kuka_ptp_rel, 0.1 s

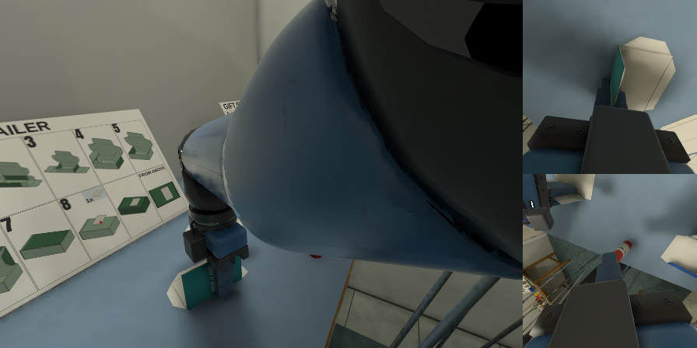R joints -11 -1 93 31 -103 -19, 354 -51 126, -30 46 -84, 46 -70 -55, 0. L joints -14 -10 87 0 -78 103, 349 150 13, 0 0 -100, 100 -1 0, 5. Torso joints 801. Base. Camera 70 285 321, 73 -58 -35, -63 -78 -2

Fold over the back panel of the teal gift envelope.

R: PTP_REL {A1 0.01, A2 0.04, A3 -0.06, A4 0.00, A5 0.00, A6 -0.02}
R: GRIP(1.1)
L: PTP_REL {A1 0.04, A2 0.19, A3 -0.37, A4 0.00, A5 0.16, A6 -0.04}
L: GRIP(0.1)
